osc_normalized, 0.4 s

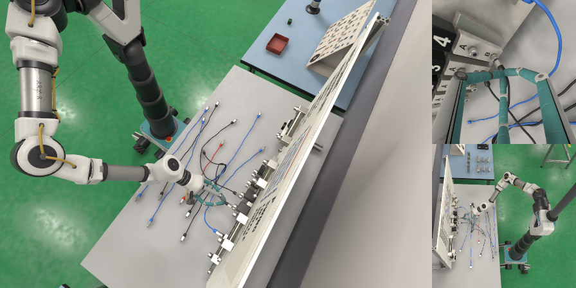R 658 -246 85, 74 18 -65, -64 -14 -76, 0, tips 0 -4 197, 5 2 200, -5 1 200. Base. Camera 709 -396 1038, -22 33 -92, 81 59 2

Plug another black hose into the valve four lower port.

[0.077, -0.004, 0.026, 0.000, 0.000, 0.000, 0.70, 0.000, 0.000, 0.000, 0.000, 0.000, 0.000, 0.000, 0.000, 0.000, 0.000, 0.000, 0.000]
